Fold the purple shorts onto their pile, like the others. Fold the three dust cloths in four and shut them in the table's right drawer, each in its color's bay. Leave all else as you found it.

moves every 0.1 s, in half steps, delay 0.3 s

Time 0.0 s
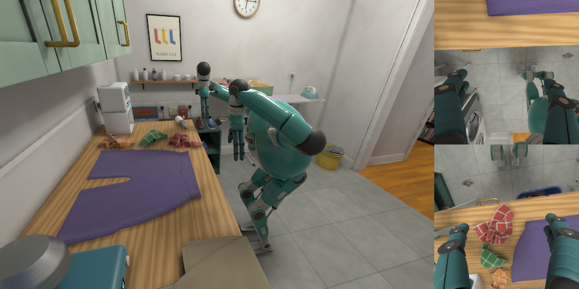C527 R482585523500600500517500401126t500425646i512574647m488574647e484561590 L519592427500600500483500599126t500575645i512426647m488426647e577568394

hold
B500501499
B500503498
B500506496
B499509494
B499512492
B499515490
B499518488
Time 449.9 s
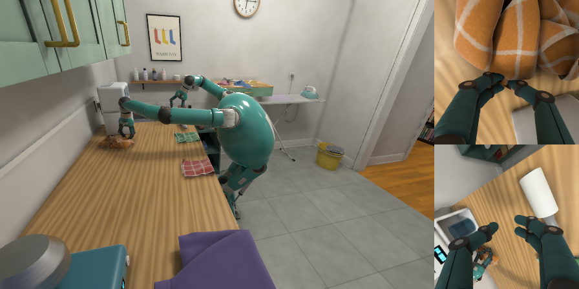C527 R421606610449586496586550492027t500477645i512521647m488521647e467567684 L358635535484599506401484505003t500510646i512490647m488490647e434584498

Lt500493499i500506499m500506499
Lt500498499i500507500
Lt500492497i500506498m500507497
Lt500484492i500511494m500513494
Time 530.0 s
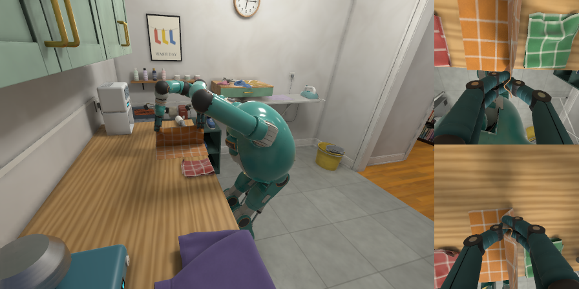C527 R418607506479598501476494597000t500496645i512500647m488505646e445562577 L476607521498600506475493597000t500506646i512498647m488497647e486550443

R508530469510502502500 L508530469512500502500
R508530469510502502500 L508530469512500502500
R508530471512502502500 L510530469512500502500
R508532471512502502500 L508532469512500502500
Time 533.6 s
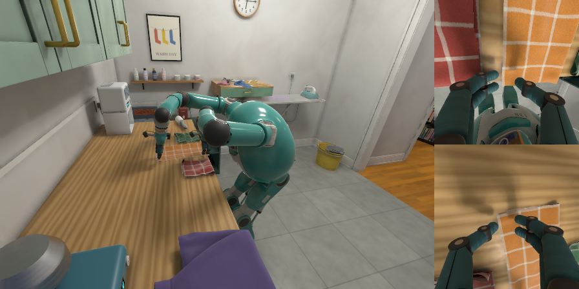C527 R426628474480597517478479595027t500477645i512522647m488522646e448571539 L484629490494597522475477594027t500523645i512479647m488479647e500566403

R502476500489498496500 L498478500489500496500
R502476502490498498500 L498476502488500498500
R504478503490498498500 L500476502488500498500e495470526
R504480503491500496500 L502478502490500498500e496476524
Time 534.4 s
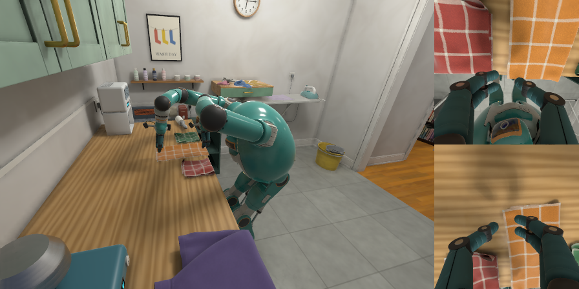C527 R428618474484599500475496597027t500477645i512521647m488521646e445568548 L485619489499600504474496597027t500523645i512479647m488479647e497556413

R500498500 L500498500
hold
hold
B499500500
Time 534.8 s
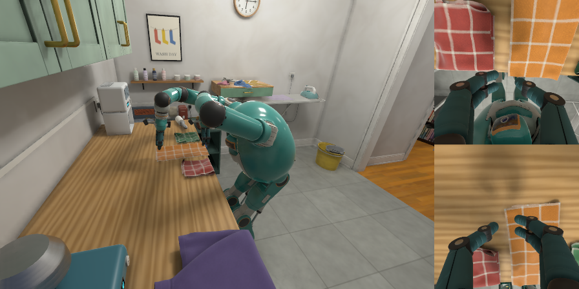C527 R428615474485599496474500597027t500477645i512521647m488521646e445567550 L485615489500600500474500597027t500523645i512479647m488479647e496554415

B492498499
B478495496
B464492494
B452490492
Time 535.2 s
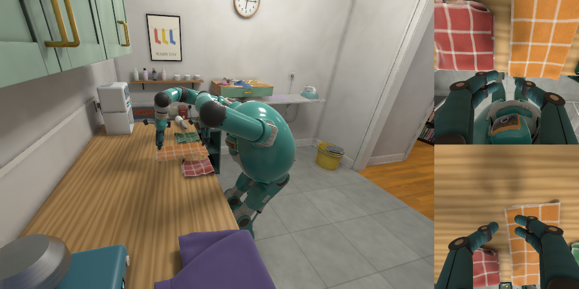C527 R428616474485599496474500597027t500477645i512521647m488521646e445567550 L485616489500600500474500597027t500523645i512479647m488479647e496554415

B446489491
B445489491
B449490491
B457492493
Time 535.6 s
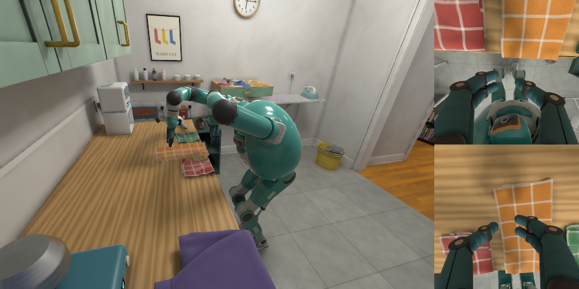C527 R445615487485599496477500597027t500477645i512521647m488521646e464567563 L502616501500600500477500597027t500523645i512479647m488479647e512554427

B470494495
B485497497
hold
hold
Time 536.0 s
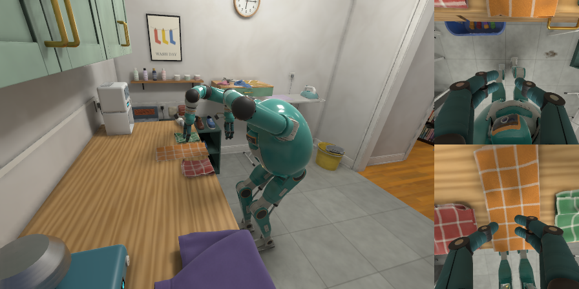C527 R462615499485599496479500598027t500477645i512521647m488521646e479567573 L519615511500600500479500598027t500523645i512479647m488479647e525554436

hold
hold
hold
hold
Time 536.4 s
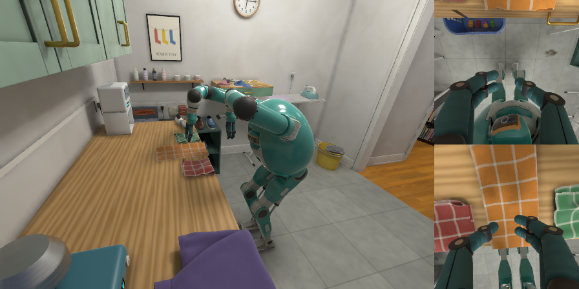C527 R462616500485599497479500598027t500477645i512521647m488521646e483567575 L519616512500600500479500598027t500523645i512479647m488479647e528554438

hold
R501500506498504500500t500495500i500505500m500505500 L499500496502496502500t500505500i500494500m500494500
R504500513496506501500t500493500i500507500m500507500 L497500493504492503500t500507500i500493500m500493500
R505500517494508501500 L496502491504490503500m500494500
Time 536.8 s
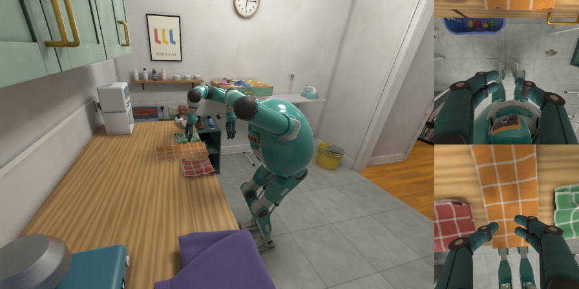C527 R462615500485599497479500598027t500477645i512521647m488521646e483567575 L520616512500600500479500598027t500523645i512479647m488479647e528554438

R505500517494510501500 L494502489503490505500
R504502519494512501500 L492504486505488505500
R506502522494512501500 L492504486505486505500
R506500522492512500500 L492504486505486505500
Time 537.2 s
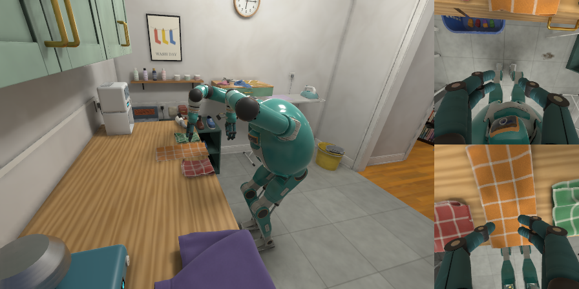C527 R463615503484599494484504599039t500471645i512528647m488528647e482567579 L519616510498600502473497596040t500529645i512472647m488473647e529554435

R506500522492514500500 L492504486505486507500
R506500523492514500500 L493504484507484507500
R508500524490516500500 L491504484507482507500
R510502524489516502500 L488504486507480507500
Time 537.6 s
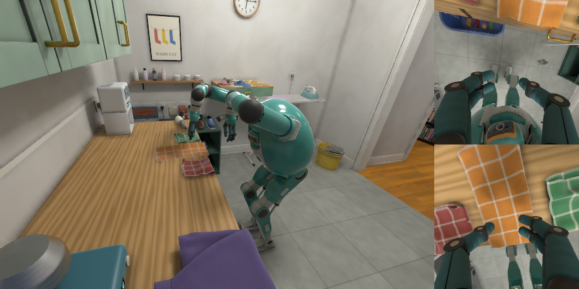C527 R465616507482598490493509599041t500471645i512528647m488528647e482567586 L517617508493600506464492593041t500530645i512472647m488472647e532555431

R509502526489516502500 L488506486507480507500
R512502525488518500500 L489506484507480507500
R512502525488520500500 L488508486508480510500
R512502523487520502500 L488508488508478510500
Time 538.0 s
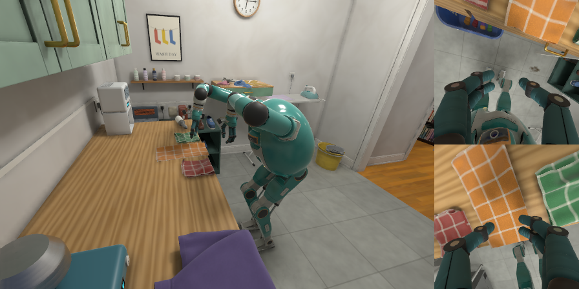C527 R467616513479596484507518598041t500471645i512528647m488528647e482567597 L515618504486598510450484585041t500530645i512472647m488472647e537556425

R512502523487520502500 L488508490509478508500
R512504521487520502500 L485508491509478508500e515500487
R515506519487520502500 L483510491508476510500
R515504517487522502500 L485508493508476510500
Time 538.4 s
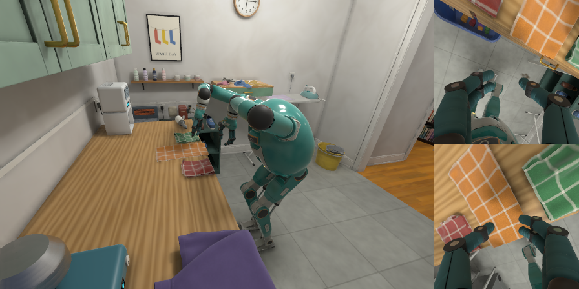C527 R469616517476595478519526594041t500471645i512528647m488528647e482568603 L512619501478597513440476576041t500530645i512472647m488472647e540558421

R513506515487522502500 L484510497508476510500
R514506511487520502500 L484510497508476510500
R517504509485520501500 L484508499510476510500
R517504507485522501500 L484508501510476510500
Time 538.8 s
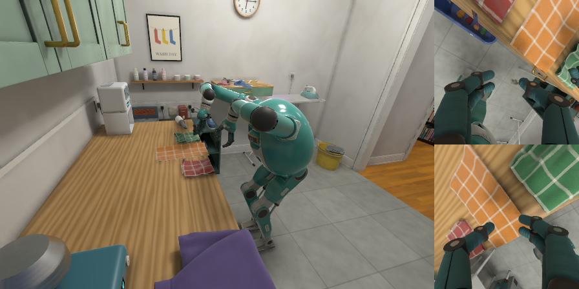C527 R472617521470592474534536587041t500471645i512528647m488528647e484568610 L508621500469594514429467562041t500530645i512472647m488472647e542558419

R518506503487522502500 L485508501508476510500
R520510502487520502500e502500502 L485508503508476510500
R520512500487520502500e500498500 L483510503508476510500e488502508
R521514498487520502500 L485512503508478510500
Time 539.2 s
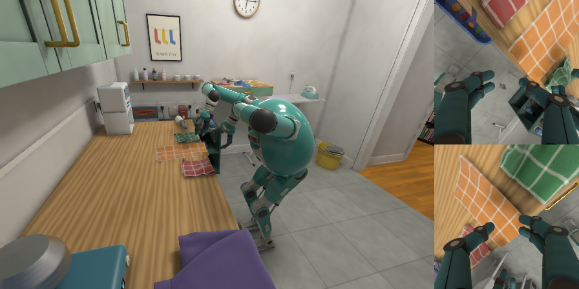C527 R476618523464588469548546574041t500471645i512528647m488528647e485569615 L504623500458590514421457544041t500530645i512472647m488472647e542560418

R521516496487520502500 L485510505508478510500
R519518496488518500500 L485512503507480507500e478524506
R515516497490516500500 L487512504507484507500e469570500
R515516497491516502500 L487512504507482507500
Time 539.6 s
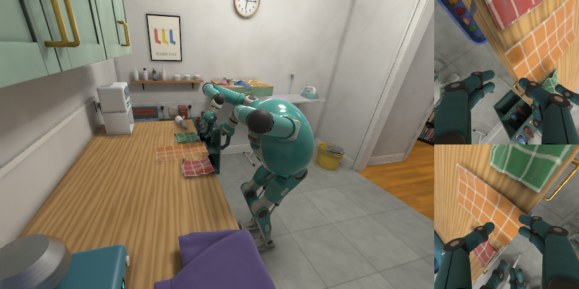C527 R480621523458584467557553563041t500471645i512528647m488528647e485569615 L501625500451586512419449528041t500530645i512472647m488472647e539561420

R515518495489518502500e492506486 L485512501507480507500e462616507
R515520497489518502500e492512480 L484512501506480509500e466614508
R513524496490516500500e490520480 L484518497509480508500e484562511
R511524496492514500500 L486514499506482509500e488528510
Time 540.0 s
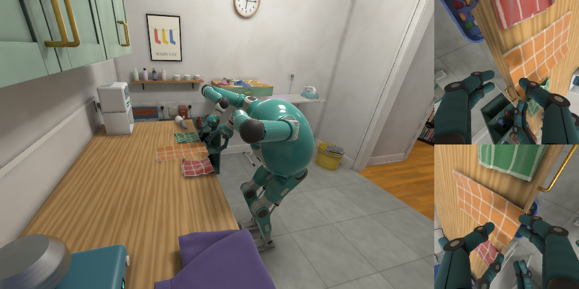C527 R483624522453581466564558551041t500471645i512528647m488528647e483572612 L497627501444583509419444514041t500530645i512472647m488472647e534571421

R509522498491514502500 L487514502505484507500e488520512
R506524499491514502500 L488518500505486505500
R502522498492514500500 L488516498505486507500
R500522498494510501500 L488518498503488505500
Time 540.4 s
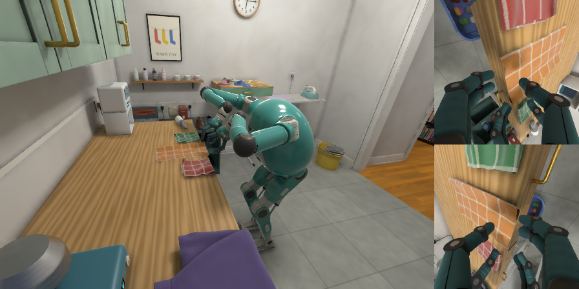C527 R486629521448578466569562538041t500471645i512528647m488528647e481576607 L494631501439579505421439499041t500530645i512472647m488472647e529588423

R496524499 L488522498502494502500
R492526499 L488526498
R489526496 L490528498
R491518496 L492522499
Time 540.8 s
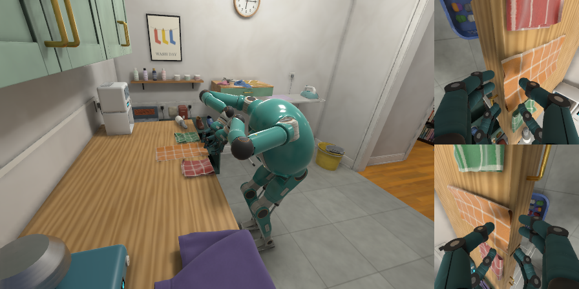C527 R486634521444576466571565528041t500471645i512528647m488528647e480581604 L491634501436576502424436490041t500530645i512472647m488472647e527592425

R494508499
hold
hold
hold
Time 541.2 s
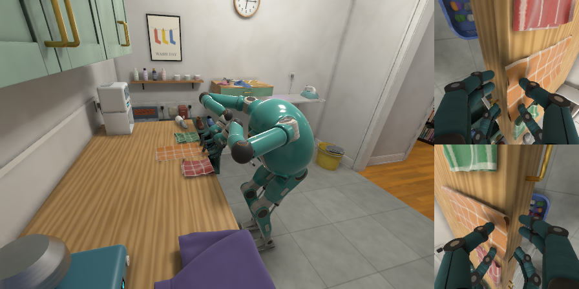C527 R484639520444576466571565529041t500471645i512528647m488528647e479585604 L489639500435576502424436490041t500530645i512472647m488472647e527596424

hold
R500502500 L498502500
hold
L498502500
R498500500
hold
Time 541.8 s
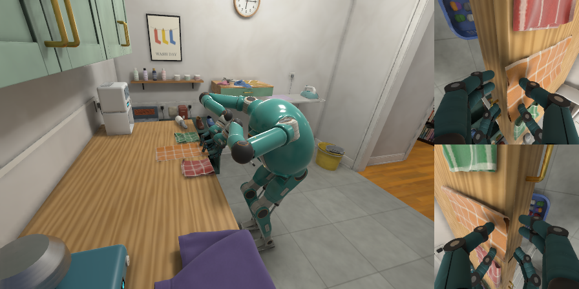C527 R484639520444576466571565529041t500471645i512528647m488528647e479585604 L489640500435576502424436490041t500530645i512472647m488472647e527596424

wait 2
R502500500t500505500i500495500m500495500 L502500500t500496500i500505500m500505500
R502498500
R502498500t500505500i500495500m500495500 L502498500t500496500i500505500m500505500
R502498500t500505500i500495500m500495500 L502496500t500496500i500505500m500505500
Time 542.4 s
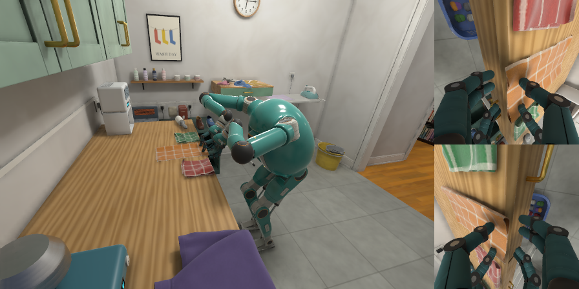C527 R484639520444576466571565529041t500471645i512528647m488528647e479585604 L489640500435576502424436490041t500530645i512472647m488472647e527596424

R504498501t500505500i500495500m500495500 Lt500496500i500505500m500505500
Rt500504500i500495500m500495500 L502498500t500496500i500505500m500505500
R502498500t500504500i500495500m500495500 L502498500t500496500i500505500m500505500
R502496500t500504500i500495500m500495500 L502498502t500496500i500505500m500505500
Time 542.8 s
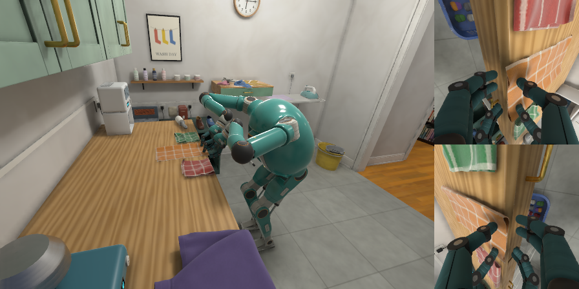C527 R484639520444576466571565529029t500477645i512523647m488523647e479585604 L489639500435576502424436490030t500525645i512477647m488478647e527596424

R502496500t500504500i500494500m500495500 L502496500t500496500i500505500m500505500
R502498500t500504500i500494500m500495500 L502496500t500496500i500505500m500505500
R502498500t500504500i500494500m500495500 L502496500t500496500i500505500m500505500
R502496500t500504500i500494500m500495500 L502496500t500496500i500505500m500505500
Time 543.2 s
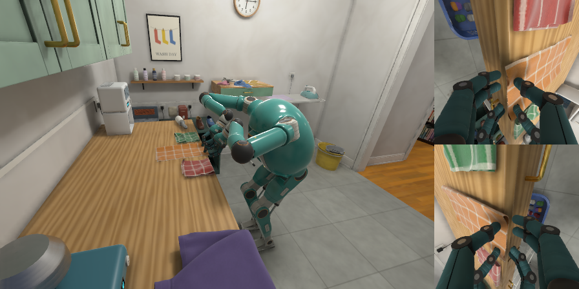C527 R485638520444576466571565529016t500483645i512516647m488516647e479584604 L490639500435576502424436490018t500519645i512484647m488484647e527596425

R502496502t500504500i500494500m500495500 L502496500t500496500i500505500m500505500
R502496502t500505500i500494500m500495500 L502496500t500496500i500505500m500505500
R502496500t500505500i500494499m500495500 L504496503t500496500i500505500m500506500
Rt500505500i500494499m500494500 Lt500495500i500506500m500506500
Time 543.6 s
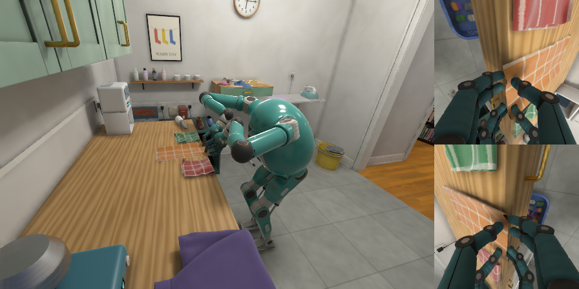C527 R485638521444576466571565529007t500487645i512510647m488511647e479584604 L490638500435576502424436490009t500515645i512489647m488489647e527595425

R502498500t500502499i500494499m500494499 L502498500t500495500i500506500m500506500
R504498501t500503499i500497499m500495499 L502498500t500498499i500504499m500503499
R502498500t500511495i500492496m500492496 Lt500490496i500508496m500509496
Rt500519492i500487494m500488494 L500500500t500482492i500513493m500514493
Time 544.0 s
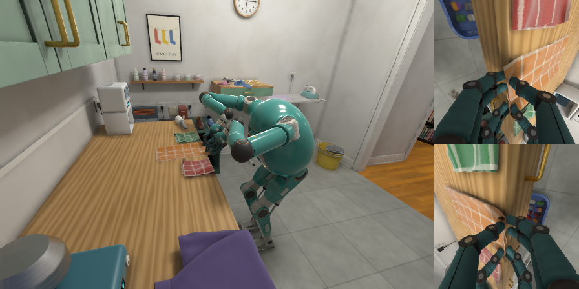C527 R485637521444576466571565528001t500489647i512506648m488507648e480584604 L491637501435576502424436490001t500513646i512494647m488494647e527595425

Rt500523488i500483491m500484491 Lt500477489i500516492m500517492
Lm500517491
L500500498
hold
